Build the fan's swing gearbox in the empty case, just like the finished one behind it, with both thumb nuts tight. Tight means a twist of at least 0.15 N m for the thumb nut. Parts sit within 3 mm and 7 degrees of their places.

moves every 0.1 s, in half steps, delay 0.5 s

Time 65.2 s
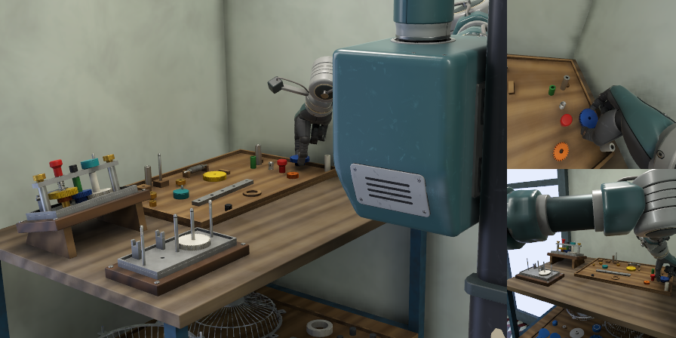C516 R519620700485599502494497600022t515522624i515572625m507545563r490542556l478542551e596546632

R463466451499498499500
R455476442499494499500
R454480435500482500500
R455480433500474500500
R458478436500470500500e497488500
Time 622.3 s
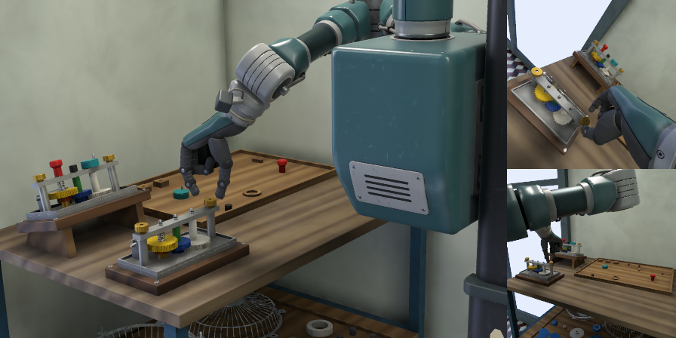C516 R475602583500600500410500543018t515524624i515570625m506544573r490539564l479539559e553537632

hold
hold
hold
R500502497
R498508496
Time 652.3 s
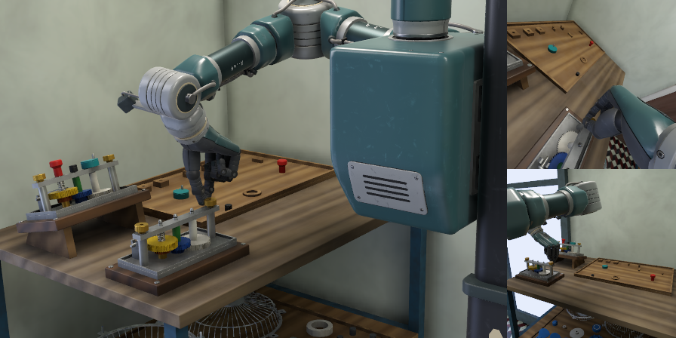C516 R474606585499600501554499584000t519539623i517548624m507544565r490541557l479540552e520540615

R500498497t498512496i502489495
Ri502490496
Rt498513496i501492497
Ri501493497
Rt498511497i500497499
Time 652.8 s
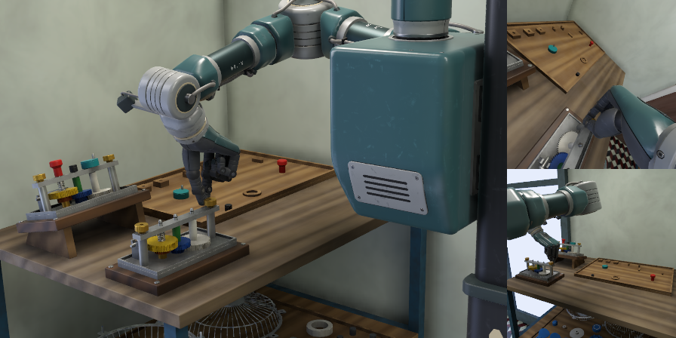C516 R474606586499600501554499584000t518539623i517547624m506545563r490543556l478542551e519540615

Rt498511497i500499500m500499502r500499501l500500501
Rm500499503r500499503l500499503
R501500496t498508498i500501501m500499505r500498504l501499504
R499500499t498507498i500501500m500499505r500498505l501499504e500492497
R497498500e498482496
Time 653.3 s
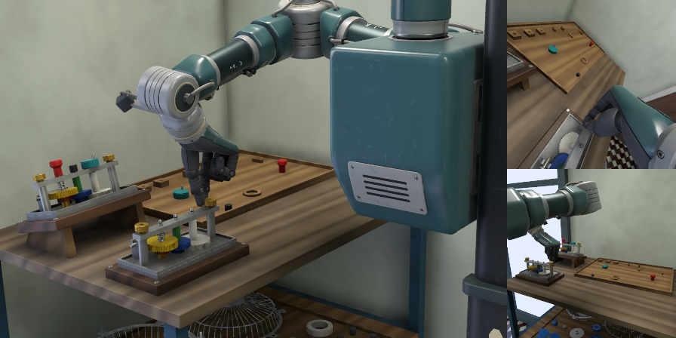C516 R473606586499600501554499584000t517536625i518544623m506545563r490543556l478542551e519540615

R497492500t498505499i499502501m500500504r500499503l500499503
R496488499m500500503r500500503e500476494
R500484497m500500503l500499503e501470493
R501502499t500502499i500502501m500500502r500500502e500510503
Rt500502499m500500502r500500502
Rt500504499i500498500
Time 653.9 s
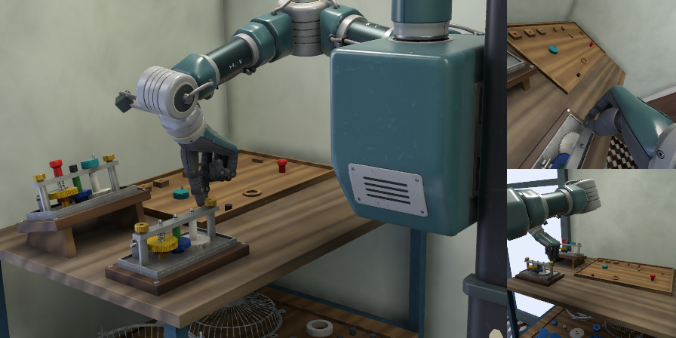C516 R473606586499600501554499584000t516538625i518547624m506543569r490541561l479540555e519538615

R501498496t499508498i501493498m500500498r500500498l500501498
Rm500500497r500500497l500500497
Rt499504498i500497499m500500497
Rm500500498r500500498l500500499
Rm500500499
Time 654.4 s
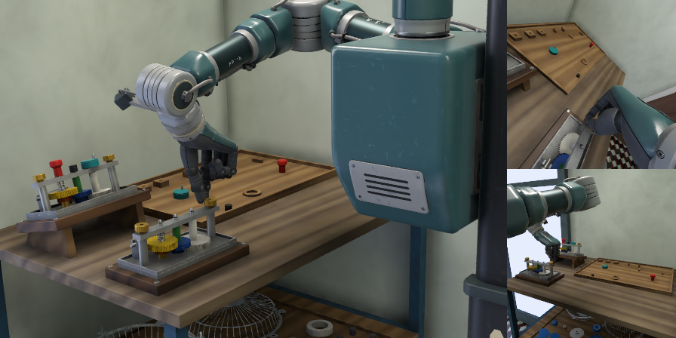C516 R473605586500600501554499584000t516540625i517550625m506543573r490540565l479539559e519537614

R500494497t500506498i501495498
R500488497m500500498r500501498l500501499e500480494
R500484497i501495498l500501498
R500484497m500500498r500501498e501474493
R500490500m500501498
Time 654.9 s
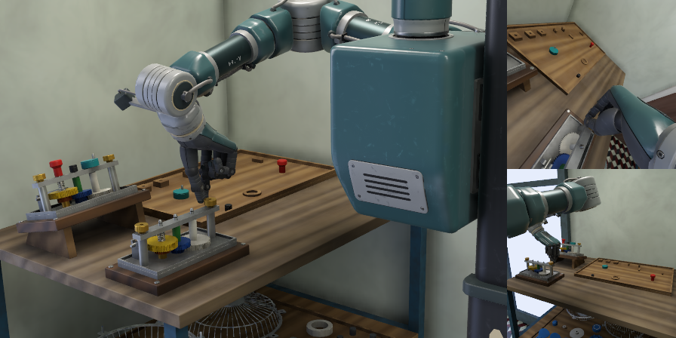C516 R473605586499600501554499584000t516541624i517550625m506543570r490540562l479539556e519537614

Rl500500499
Rr500500499
hold
R501500496500498500500
R501500496500488500500t500501499i500501500m500499501r500500501l500500501e501484496
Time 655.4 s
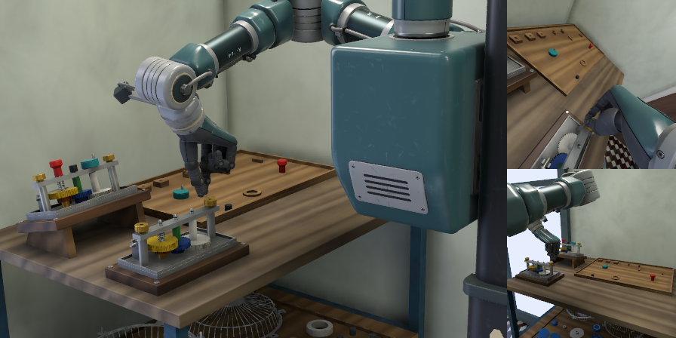C516 R473602586499600501554499584000t516541624i517550625m507544568r490542560l479541554e519532613

R502500494500476500500t500491500i499511501m500499505r500499504l500500503e504468493
R502498494500470500500t499483501i498519501m500500506l500499503
R501498496500468500500t499483500i498518500m500500506e508472497
R501500496500468500500t500489500m500499503r500500504l500499504e508464491
R502498494500468500500m500500502
R504498493500470500500r500500503
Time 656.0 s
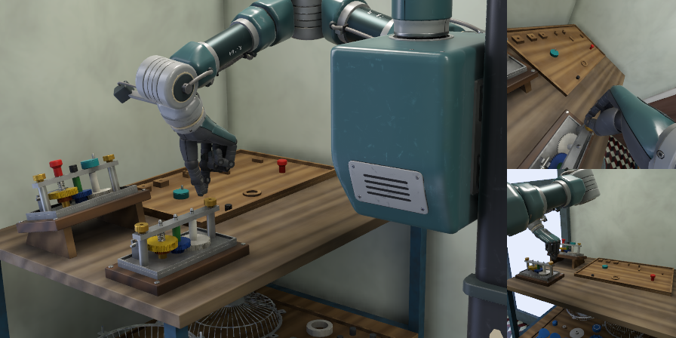C516 R473602586499600501550500586000t516541624i517550625m506544566r490542559l479541553e520530613

R504500496500470500500
R502500494501468499500
R502498494500468500500
R501498496500470500500
R501500496500470500500
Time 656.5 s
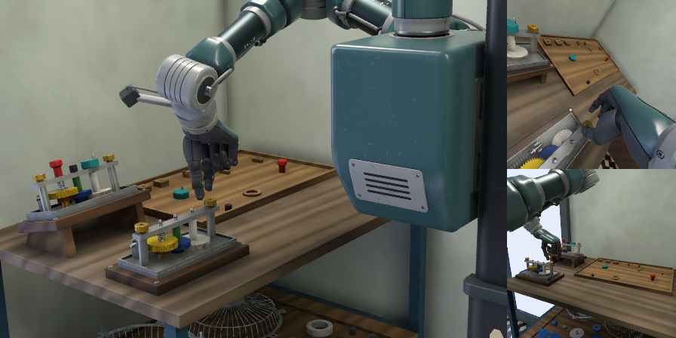C516 R473602586499600501523500597017t515524624i515569625m507543574r490540565l479539559e522522612

R501500496500468500500
R502500494500468500500
R502500494500470500500e522506517
R502500494500470500500
R501500496500468500500
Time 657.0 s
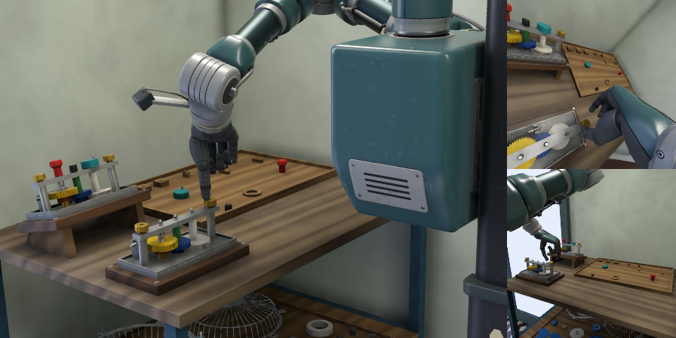C516 R474602585500600500494500600019t515523624i515570625m507544574r490540566l479539560e526520614

R502500494500468500500
R502500494500470500500
R504500496500470500500
R504500496500468500500
R502500494500468500500
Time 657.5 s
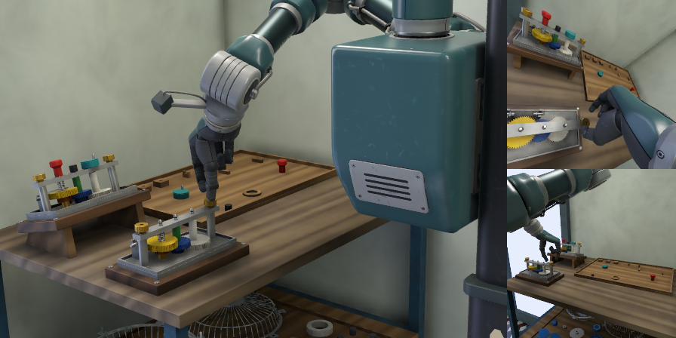C516 R474602584500600500465500594019t515523624i515570625m507544574r490540566l479539560e532520618

R502498494500470500500
R501498496500470500500
R501498496500468500500
R502500494500468500500
R504500496499470501500
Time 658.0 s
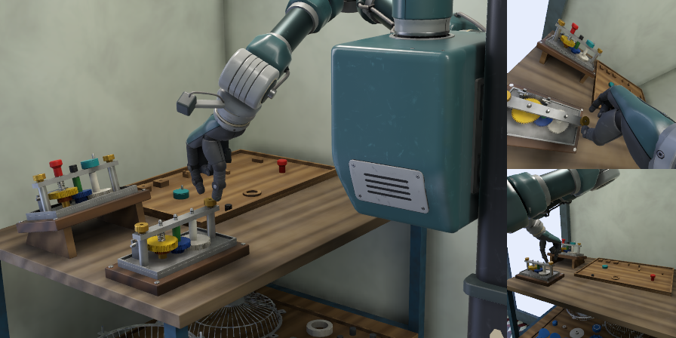C516 R475602584500600500439500579019t515523624i515570625m507544574r490540566l479539560e539520622

R504500496499470501500e535502512
R504500496500468500500
R502498494500470500500
R501498496500482500500
hold
